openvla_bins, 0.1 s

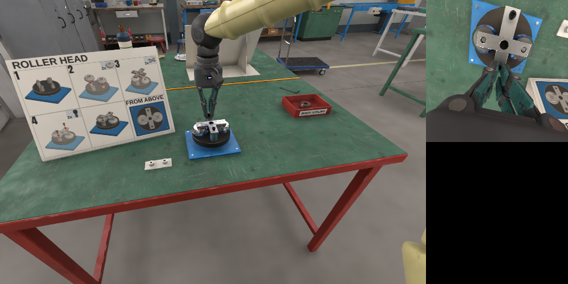R -16 -113 670, -1 77 63, -99 8 -11, 8. Camera 1263, 0 -77 -64

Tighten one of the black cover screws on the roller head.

131 128 128 128 162 156 0
